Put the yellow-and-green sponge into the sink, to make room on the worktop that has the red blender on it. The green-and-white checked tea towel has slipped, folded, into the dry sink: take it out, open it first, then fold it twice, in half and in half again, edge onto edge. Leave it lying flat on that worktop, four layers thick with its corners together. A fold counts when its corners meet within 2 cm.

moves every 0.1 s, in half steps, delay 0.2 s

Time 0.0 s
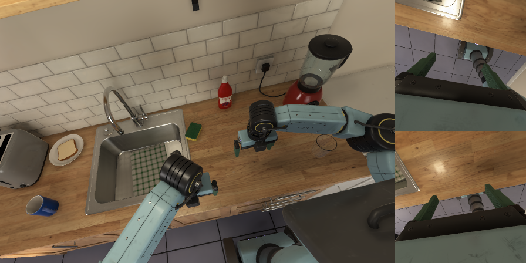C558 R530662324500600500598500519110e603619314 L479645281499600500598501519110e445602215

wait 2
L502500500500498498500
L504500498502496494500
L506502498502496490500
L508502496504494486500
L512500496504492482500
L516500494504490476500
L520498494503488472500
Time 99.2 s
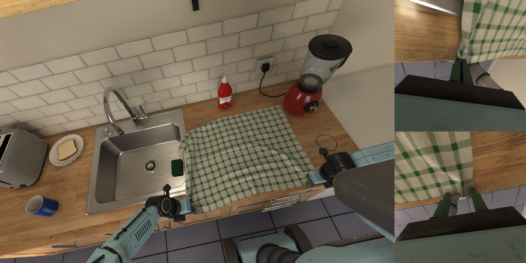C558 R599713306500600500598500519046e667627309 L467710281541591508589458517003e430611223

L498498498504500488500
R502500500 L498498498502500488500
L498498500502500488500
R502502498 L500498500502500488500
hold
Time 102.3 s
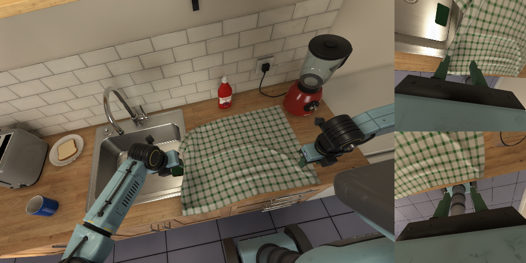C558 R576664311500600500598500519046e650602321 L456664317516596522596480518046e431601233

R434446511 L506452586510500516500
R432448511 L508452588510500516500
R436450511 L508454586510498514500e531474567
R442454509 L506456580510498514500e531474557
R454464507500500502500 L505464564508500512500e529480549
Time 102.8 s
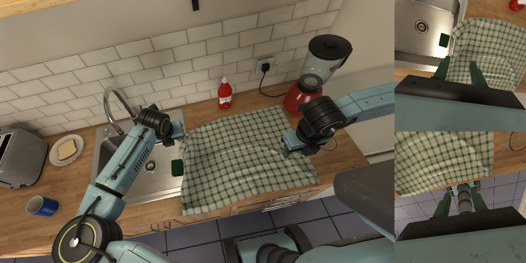C558 R559648314501600500598499519046e633594323 L458650340502595531598492518046e436596251

R466474505 L505474548506500508500
R482486504 L503486526
R494494502500500500500 L500494508502500502500
hold
hold
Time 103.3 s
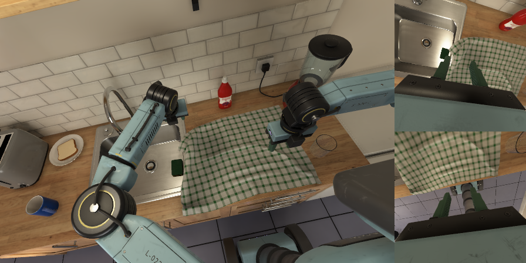C558 R548639316500600500598500519046e622590323 L459642355494593536598499519046e443592263

hold
R500506500e500502500 L500508500e500506500
R500518500e500514500 L500518500e500516500
R500530500e500528500 L500528500e500528500
R500538500e500538500 L500538500e500536500
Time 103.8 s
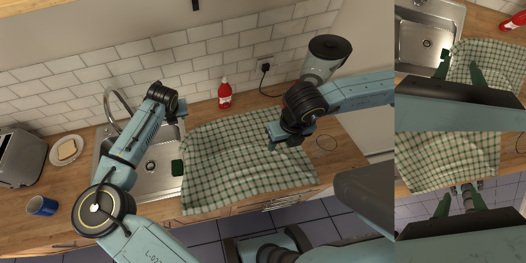C558 R548639316500600500598500519046e622590323 L459642355493593537598499519046e443592263

R500546500e500544500 L500548500e500542500
R500550500e500546500 L500550500e500546500
R500548500e500546500 L500546500e500546500
R500546500e500544500 L500546500e500546500
R500542500e500544500 L500544500e500544500
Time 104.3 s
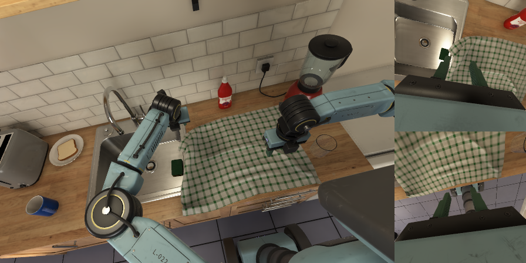C558 R548649316500600500598500519046e622600323 L459652355494593537598499519046e443602263

R500542500e500544500 L500542500e500544500
R500544500e500544500 L500544500e500544500
R500546500e500544500 L500546500e500544500
R500544500e500544500 L500544500e500544500
R500540500e500542500 L500540500e500542498
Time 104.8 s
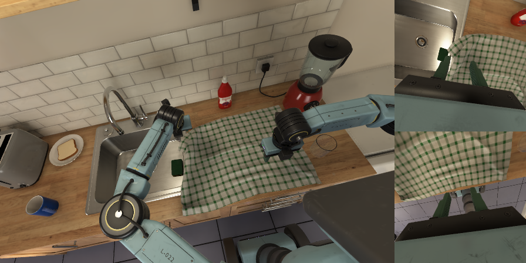C558 R548662316500600500598500519046e622612323 L459664355494593537598499519046e443614263

R500542500e500544500 L500542500e500544498
R500546500e500546500 L500546500e500546500
R500546500e500546500 L500546500e500546500
R500544500e500544500 L500544500e500546500
R500540500e500542500 L500540500e500544500
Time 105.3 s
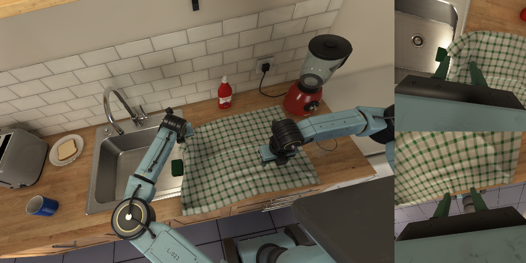C558 R548675316500600500598500519046e622625323 L459678355494593537598499519046e443626263

R500534500e500538500 L500534500e500540498
R500524500e500528500 L500524500e500528498
R500512500 Le500514498
L500502500
hold
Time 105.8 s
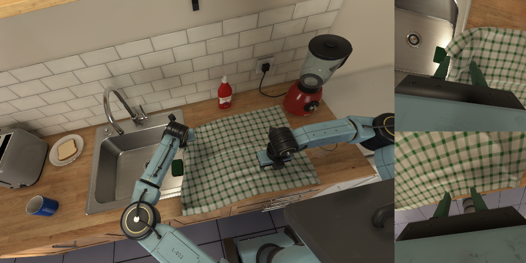C558 R548685316500600500598500519046e622635323 L459688355494593537598499519046e443637263

hold
hold
L496520508506500502460
L490538518512500502460
L484550524514500504460
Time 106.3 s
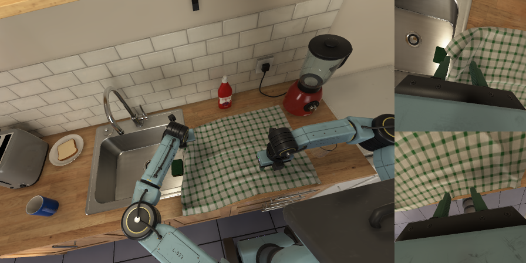C558 R548685316500600500598500519046e622636322 L459688355494593537598499519046e443638263

L483554528516500504469
L483556530516498504500
L483554528516498504500
R500500500 L486544522514500502500
L490534516510500502500
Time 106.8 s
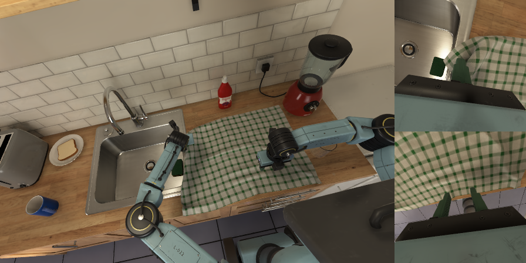C558 R548685316500600500598500519046e622636323 L455701362490587548598500519000e442645264

L494524508506500502500e500508502
L498520504e500502502
L500516502
L500516500
L500510500
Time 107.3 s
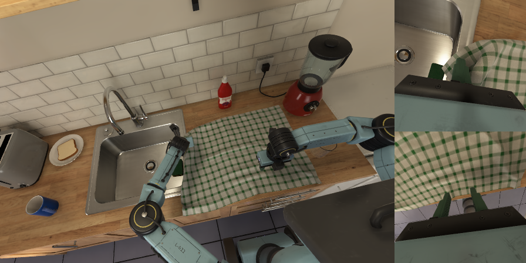C558 R548685316500600500598500519046e622636323 L452710366489583555598500519000e443649264

hold
hold
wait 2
L496508510
L492508524
L493508534
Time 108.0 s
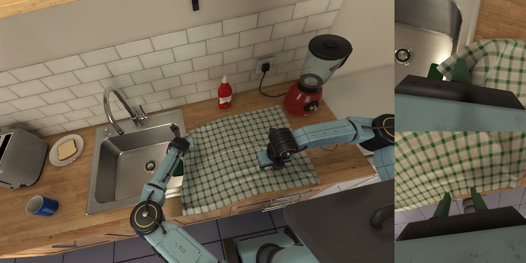C558 R548685316500600500598500519046e622636323 L452711366489583555598500519000e443649265

L491508538
L491508540
L491508540
L493508542
L493508542
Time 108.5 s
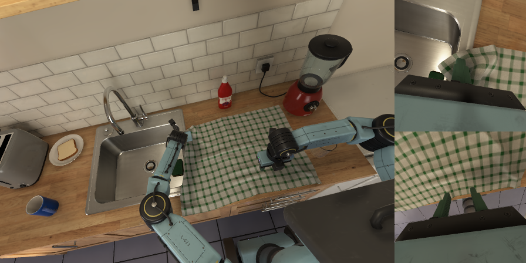C558 R548685316500600500598500519046e622636323 L450711376489583555598500520000e448651272

L491508542
L491508538
L496508524
L498508508500500500500
hold
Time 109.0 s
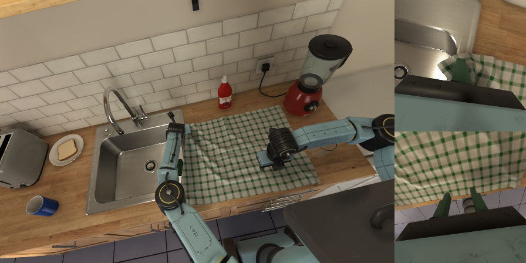C558 R548685316500600500598500519046e622636323 L447711386489583555598500520000e458654282

hold
L500508500
R500500502500500500497 L500508500498500500540
R500496500 L500504500498500500540
R500492500 L502500500500500500540
R500488502 L504494500
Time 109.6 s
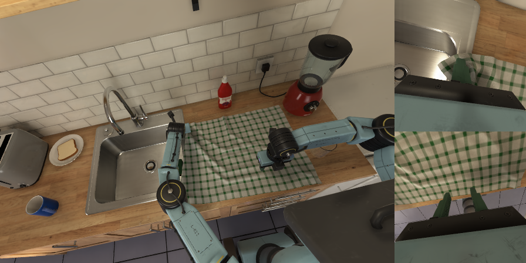C558 R548685316500600500598500519043e622636323 L447711386489582555598500520004e459655282

R498486500 L500484500
R494496494 L500470496e492476496
R490508490 L502460490
R486518486 L510456490
R484522484 L520458494
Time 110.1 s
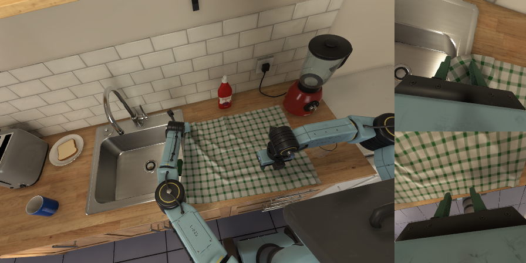C558 R547683316500600500598500519043e622634322 L447708386489582555598500520044e458652282

R484524482 L544466501
R482524482 L564474509504500500500
R482526482 L580480512506500502500
R482526480 L586482516506500502500
R482524480 L590484518506500502500e530482525
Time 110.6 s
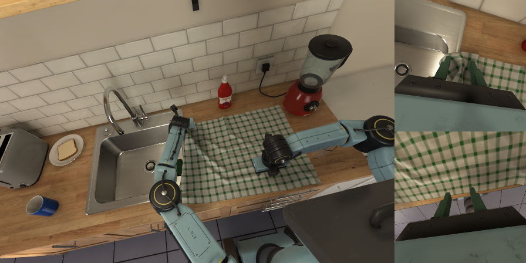C558 R543689311500600500598500519043e617637322 L457698385489582557598500520044e456646280

R482524480 L590488520506500502500
R482526482 L588498522
R480526482 L584508524
R480524482 L581516528
R482524480 L579522528
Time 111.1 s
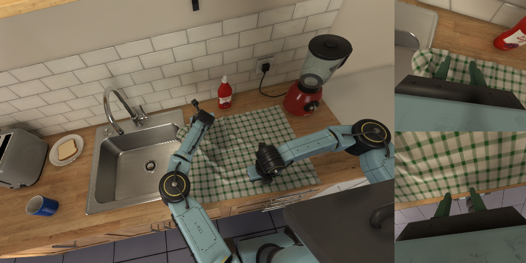C558 R539695306500600500598500519043e611640322 L479694390488579560598500520044e465643287

R484524482 L577524529e567510531
R484522482 L573524529
R486520486 L558518523
R488516488 L544516515
R492508494 L522508510
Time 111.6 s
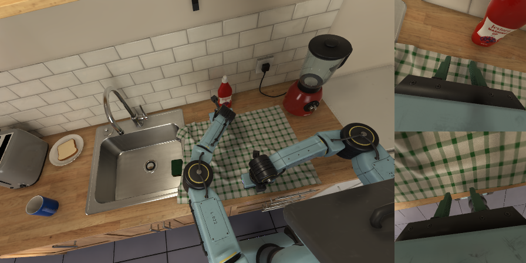C558 R533702301500600500598500519043e605644320 L502700398488579560598500520044e483647296

R498502498 L508502504
hold
L500500500
R500500500500504500500
R500500500500524500500
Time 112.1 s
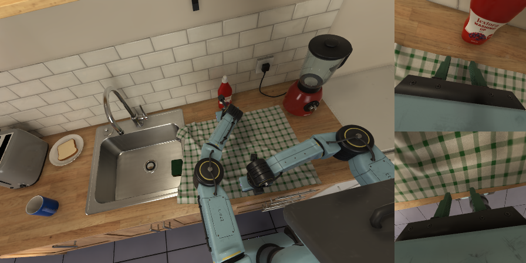C558 R532704299500600500598500519043e603645320 L508702401488579560598500519044e489649298

R500500500500548500500
R500500500498572500500
R500500500498592500500
R500500500500604500500
R500500500500606500500
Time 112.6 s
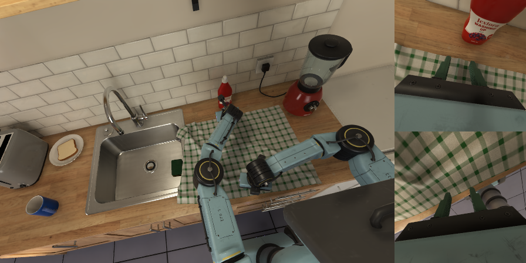C558 R532704299500600499597500477043e603645320 L508702401488579560598500519044e489649298

R500500500500608502500
R500500500500610500500e502490500
R500500500500610500500
R500500500500608500500
R500500500500608500500
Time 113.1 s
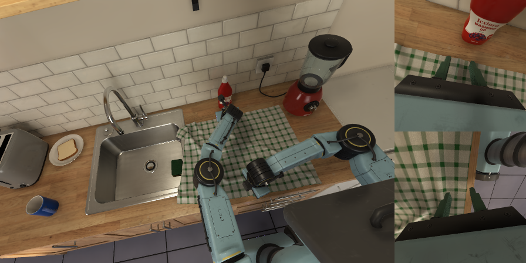C558 R532704300500600500532499405043e603644320 L508702401488579560598500519044e489649298

R500500500500608500500
R500500500500608500500
R500500500500606500500
R500500500500600502500
R500500500500588502500e498488498
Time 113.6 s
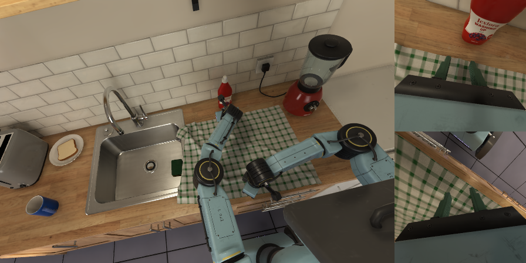C558 R532704300500600500436500423043e603642320 L508702401488579560598500519044e489649298

R500500500500570500500
R500500500500552500500
R500500500500528500500
R500500500500510500500
hold
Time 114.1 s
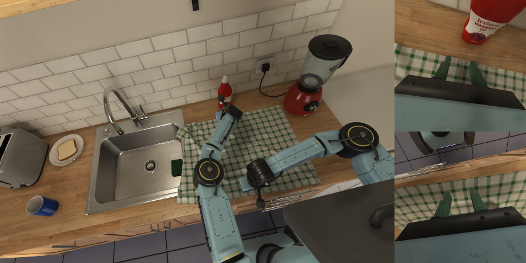C558 R532704300500600500402500479043e603640319 L508702401488579560598500519044e489649298

hold
R498516496 L500516502
R494530494 L502532504
R492534494 L502538504
R494530496 L502530504
